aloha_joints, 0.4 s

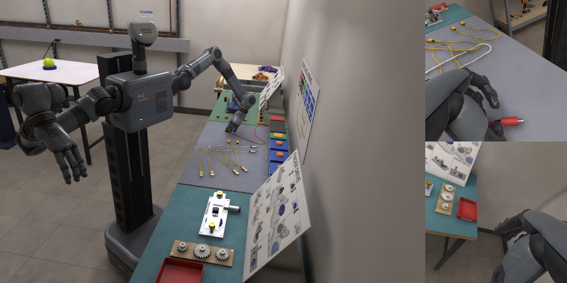R joints -19 64 60 123 83 -99 7, 370 -525 315, 0 0 -100, 100 0 0, 96, tips 17 -13 122, 29 106 123, 6 107 125, -18 107 121. L joints 24 115 -91 89 -20 69 57, 206 528 22, -38 -4 -92, -34 94 9, 9, tips 17 -28 108, 25 -64 109, 6 -44 75, -13 -40 67. Torso joints 618. Base. Camera 1128 -827 789, -54 70 -46, 78 63 4
[0.417, 2.016, -1.583, 1.558, -0.352, 1.199, 0.999, 0.10, 0.017, -0.028, 0.108, 0.025, -0.064, 0.109, 0.006, -0.044, 0.075, -0.013, -0.040, 0.067, -0.330, 1.113, 1.044, 2.152, 1.443, -1.727, 0.120, 1.00, 0.017, -0.013, 0.122, 0.029, 0.106, 0.123, 0.006, 0.107, 0.125, -0.018, 0.107, 0.121, 0.618, 0.000, 0.000, 0.000]

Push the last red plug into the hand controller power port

[0.392, 1.978, -1.608, 1.547, -0.328, 1.156, 0.962, 0.10, 0.017, -0.028, 0.108, 0.026, -0.064, 0.109, 0.006, -0.043, 0.075, -0.013, -0.040, 0.066, -0.330, 1.112, 1.045, 2.152, 1.443, -1.728, 0.120, 1.00, 0.017, -0.013, 0.122, 0.029, 0.106, 0.124, 0.006, 0.107, 0.125, -0.018, 0.107, 0.121, 0.618, 0.000, 0.000, 0.000]
